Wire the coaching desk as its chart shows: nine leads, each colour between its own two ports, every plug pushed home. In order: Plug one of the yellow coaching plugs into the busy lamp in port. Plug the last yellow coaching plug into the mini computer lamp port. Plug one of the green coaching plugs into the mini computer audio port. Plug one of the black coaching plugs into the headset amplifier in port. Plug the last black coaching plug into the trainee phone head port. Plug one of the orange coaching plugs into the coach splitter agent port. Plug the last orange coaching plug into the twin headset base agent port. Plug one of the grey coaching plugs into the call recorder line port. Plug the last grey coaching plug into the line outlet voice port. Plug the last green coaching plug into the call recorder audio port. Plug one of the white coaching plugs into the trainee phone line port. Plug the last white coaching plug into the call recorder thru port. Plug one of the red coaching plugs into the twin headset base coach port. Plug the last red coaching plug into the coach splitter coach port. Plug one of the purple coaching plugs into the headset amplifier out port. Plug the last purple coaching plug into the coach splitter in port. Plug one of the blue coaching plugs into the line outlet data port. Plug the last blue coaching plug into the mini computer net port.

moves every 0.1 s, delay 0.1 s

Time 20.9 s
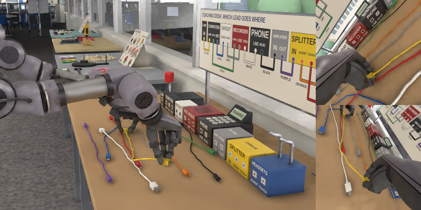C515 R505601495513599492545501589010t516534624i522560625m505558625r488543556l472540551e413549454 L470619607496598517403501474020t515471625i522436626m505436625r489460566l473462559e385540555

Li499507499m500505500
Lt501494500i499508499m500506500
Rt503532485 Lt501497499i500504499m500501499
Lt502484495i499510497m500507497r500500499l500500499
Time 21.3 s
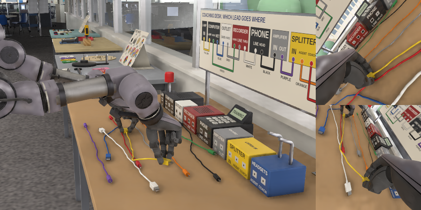C515 R505601495513599492545501589010t516534624i522560625m505558625r488543556l472540551e413549454 L470619607496598517403501474013t514468625i521441626m505440626r489460566l473462559e385540555

Lt504471488i499517493m500513493r500500497l500500497
Lt505463483i498521491m500517491
Lm500517492r500500497
Lr500500497l500500498
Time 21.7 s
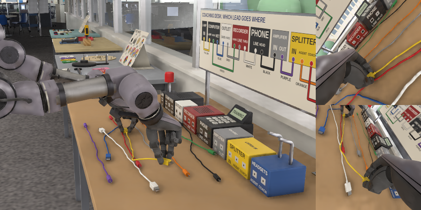C515 R505601495513599492545501589010t515535624i522560625m505559626r488543556l472540551e413549454 L470619607496598517403501474010t514467624i521442626m505441625r489460564l473462557e385540555

L499501500l500500498
Lr500500497l500500498
Lr500499497l500500498
hold
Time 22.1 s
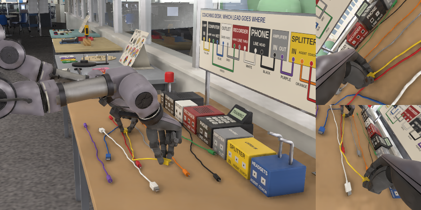C515 R505601495513599492545501589010t515535624i522560625m505559626r488543556l472540551e413549454 L470619607496598517403501474010t514466624i521442626m505441625r489460560l473462555e385541555

L499496500r500499498l500499498
R499499501 L499490499
R497496503500499500500 L501479497500501501500r500499498l500499498
R496493505500498500500 L500470496499503502500
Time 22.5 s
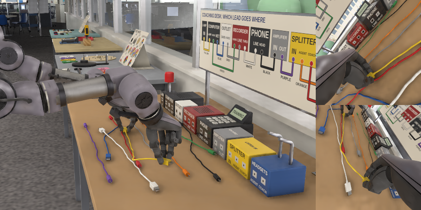C515 R505601495513599492545501589010t515535624i522560625m505559626r488543556l472540551e413549454 L470616607496598517403500474010t514466624i521442626m505441625r488459557l473462552e383542553

R493491506500494500500 L496470493499508502500
R489490505500490501500 L492477490498514502500r500499499l500499499
R488492501500488501500 L489486488498518502500
R491494498500488500500 L490490489498519501500
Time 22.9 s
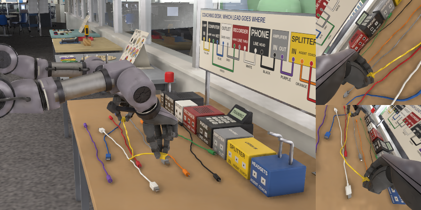C515 R502598497513599493537501593010t515535624i522560625m505559626r488543556l472540551e412549455 L468606604495599516401498485010t514466624i521442626m505441625r488458556l473461551e380544552

R492497497501488500500 L490494489499519500500
R492498497501488501500 L490496489499520500500
R492498497500488501500 L489498489499519499500
R492498498500488500500 L490498490499518498500
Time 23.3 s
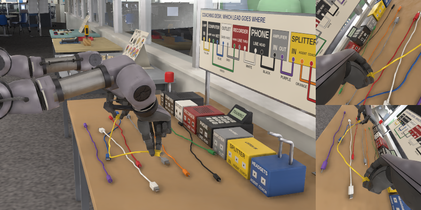C515 R498596496514599496520501598010t515535624i522560625m505559626r488543556l472540551e412549451 L464602599499599516401497514010t514466624i521442626m505441625r488457555l472460551e374546553

R492499498500488500500 L489498489500519498500
R491500498500488500500 L489498488500519499500
R491500500500488500500 L490497488500519499500
R490500502500488500500 L491496488500519499500
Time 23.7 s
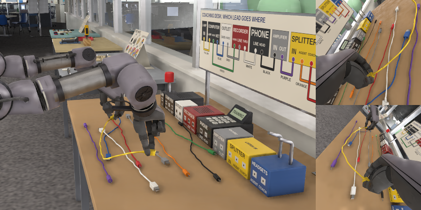C515 R494595496515599499502501600010t515535624i522560625m505559626r488543556l472540551e413549449 L459601594506599515408499540010t514466624i521442626m505441625r488457555l472460551e369548554

R490499503500488500500 L491495486500518499500
R490499504500488501500 L491495485500518500500
R489499505500488501500 L492495484500518500500
R489499506500488500500 L492495483500519500500
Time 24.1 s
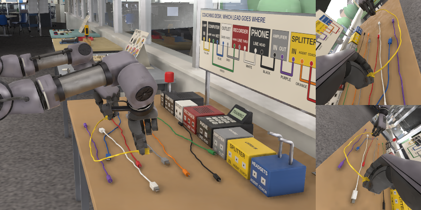C515 R490595497515599501484501599010t515535624i522560625m505559626r488543556l472540551e413549449 L456599588511598514423500564010t514466624i521442626m505441625r488457555l472460551e367548555

R488499507500488500500 L492494481499519500500
R487499508500488501500 L493494480499519501500
R488499509500489501500 L494494482499517502500
R489500509500490501500 L495495482499515502500
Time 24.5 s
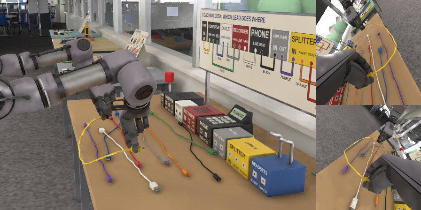C515 R484595500514599504467501594010t515535624i522560625m505559626r488543556l472540551e413549452 L452597580515598510444500583010t514466624i521442626m505441625r488457555l472460551e367548553

R491500506500492500500 L496496486499512502500
R493500505501494500500 L498497490499509501500
R496500503501496501500 L499498493499505501500
R498500502500498501500 L499500496499503501500
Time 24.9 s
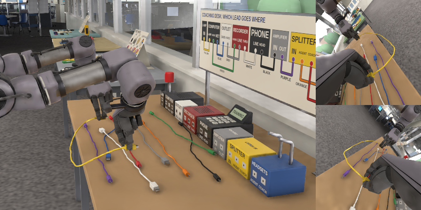C515 R480595503514599507455500589010t515535624i522560625m505559626r488543556l472540551e412549456 L451595574515599506460500592010t514466624i521442626m505441625r488457555l472460551e370548551

L499500498
hold
hold
hold
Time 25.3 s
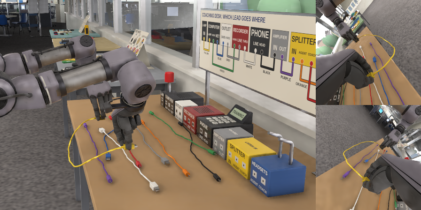C515 R480595503513599507453500588010t515535624i522560625m505559626r488543556l472540551e412548456 L450595572514599505463500593010t514466624i521442626m505441625r488457555l472460551e370548551

R500500500
B502503499
B506509498
B510517497
B514524496
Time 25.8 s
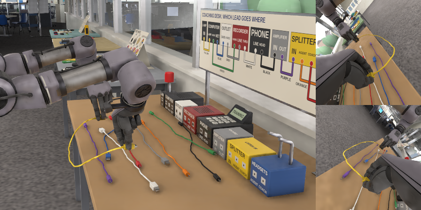C515 R480595504513599507454500589010t515535624i522560625m505559626r488543556l472540551e413548458 L451595573514599505463501593010t514466624i521442626m505441625r488457555l472460551e371548553

B518530495
B522535493
B525540492
B528545492
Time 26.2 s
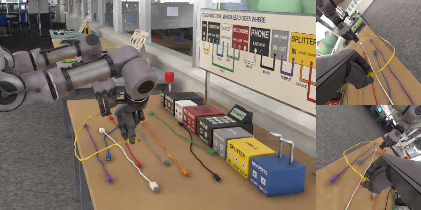C515 R482595517513599507455500589010t515535624i522560625m505559626r488543556l472540551e414548471 L454595587514599505464500593010t514466624i521442626m505441625r488457555l472460551e374548567

B530550491
B533554490
B535556489
B537560488
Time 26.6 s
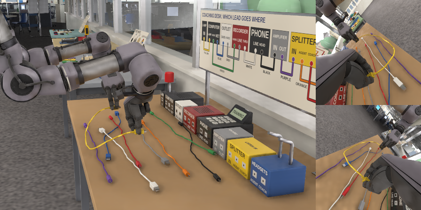C515 R486595541513599506458500591010t515535624i522560625m505559626r488543556l472540551e417548501 L460595611514599505467500594010t514466624i521442626m505441625r488457555l472460551e380548598

B538561488
B538562489
B537560489
B537560488
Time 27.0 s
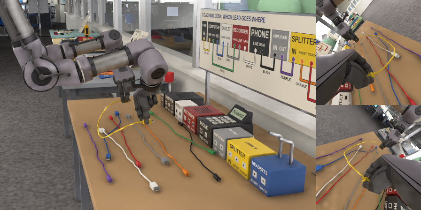C515 R492595568513599506461500592010t515535624i522560625m505559626r488543556l472540551e421548530 L468595639514599504470500595010t514466624i521442626m505441625r488457555l472460551e388548628

B537559489
B536558489
B533553490
B531550490
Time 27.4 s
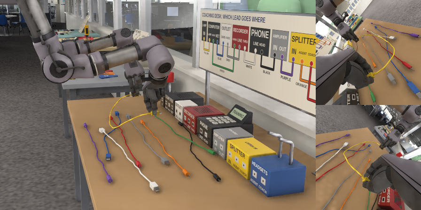C515 R498595593513599506464500593010t515535624i522560625m505559626r488543556l472540551e426548556 L477595665515599504474500596010t514466624i521442626m505441625r488457555l472460551e396548656

B528546491
B525541492
B522536493
B518529495
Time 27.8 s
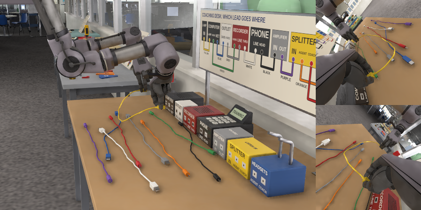C515 R503595609513599505466500594010t515535624i522560625m505559626r488543556l472540551e429548572 L483595682515599503476500597010t514466624i521442626m505441625r488457555l472460551e401548672

B515524496
B511517497
B506511498
Rt502532485m500483491
